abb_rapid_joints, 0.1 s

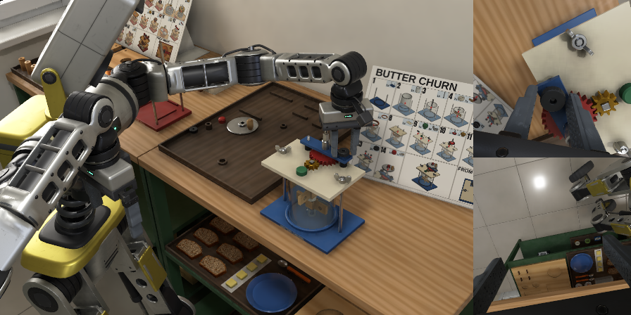R joints 117 57 -70 131 -49 110 -162, 249 -198 332, 0 0 -100, -91 41 0, 110. L joints 87 35 -69 65 80 -107 143, 558 267 210, 0 0 -100, -90 -43 0, 33. Torso joints 441. Base. Camera 756 -806 970, -33 75 -58, 93 35 -7
T_ROB_R: MoveAbsJ [116.7,57.0,-70.3,130.8,-49.3,109.8,-162.1], vmax, fine, tool0;
T_ROB_R: g_MoveTo 110.0;
T_ROB_L: MoveAbsJ [87.4,35.1,-69.1,64.6,79.6,-106.7,143.0], vmax, fine, tool0;
T_ROB_L: g_MoveTo 33.5;
Set_torso [441.4];
Set_base [0.0,0.0,0.0];

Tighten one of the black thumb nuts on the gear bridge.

T_ROB_L: MoveAbsJ [87.4,35.0,-69.1,64.5,79.6,-106.7,143.1], vmax, fine, tool0;
T_ROB_L: g_MoveTo 31.1;
